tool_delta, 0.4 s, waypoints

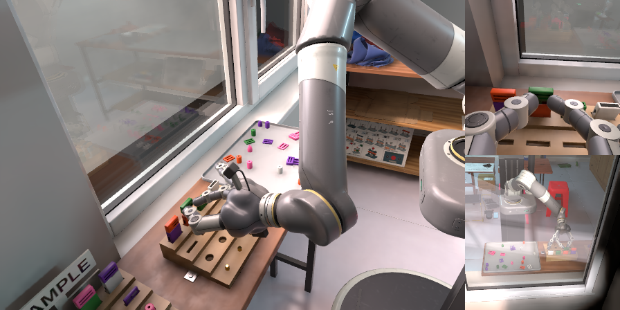R -113 454 483, -82 33 46, 49 1 87, 10, tips 0 -17 176, 30 113 167, 0 16 179, -30 110 167. Camera 552, -5 56 83, 100 8 0

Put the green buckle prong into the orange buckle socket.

R497501501500500500490t500502499i500504497m500494498r500500500
